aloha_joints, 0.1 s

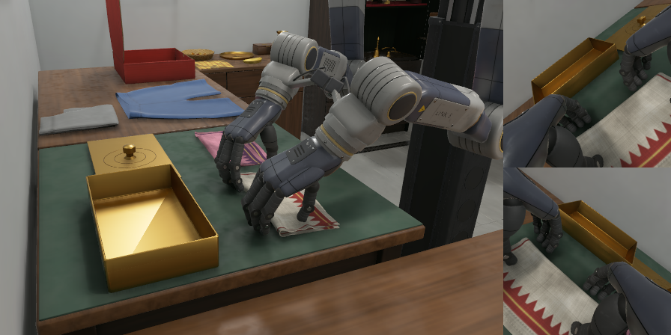R joints -65 13 33 95 -16 -68 28, 452 37 16, 0 16 -99, 100 9 2, 51, tips 15 14 125, 21 80 126, 4 80 125, -13 77 122, -28 79 110. L joints 8 7 -1 99 23 -74 -22, 477 166 16, -3 -16 -99, -95 31 -2, 52, tips 15 -13 124, 21 -80 125, 4 -81 125, -13 -79 121, -27 -81 109. Torso joints 572. Base. Camera 804 659 359, -45 -80 -41, -88 48 1
[0.144, 0.128, -0.021, 1.730, 0.405, -1.300, -0.385, 0.54, 0.015, -0.013, 0.124, 0.021, -0.080, 0.125, 0.004, -0.081, 0.125, -0.013, -0.079, 0.121, -0.027, -0.081, 0.109, -1.127, 0.220, 0.580, 1.664, -0.281, -1.182, 0.489, 0.53, 0.015, 0.014, 0.125, 0.021, 0.080, 0.126, 0.004, 0.080, 0.125, -0.013, 0.077, 0.122, -0.028, 0.079, 0.110, 0.572, 0.000, 0.000, 0.000]

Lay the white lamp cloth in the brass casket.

[0.148, 0.116, -0.018, 1.736, 0.409, -1.303, -0.391, 0.45, 0.015, -0.018, 0.124, 0.021, -0.075, 0.125, 0.004, -0.075, 0.125, -0.013, -0.074, 0.121, -0.027, -0.077, 0.109, -1.137, 0.203, 0.576, 1.673, -0.282, -1.182, 0.506, 0.32, 0.016, 0.030, 0.122, 0.020, 0.071, 0.124, 0.004, 0.074, 0.124, -0.013, 0.074, 0.122, -0.028, 0.076, 0.110, 0.571, 0.000, 0.000, 0.000]
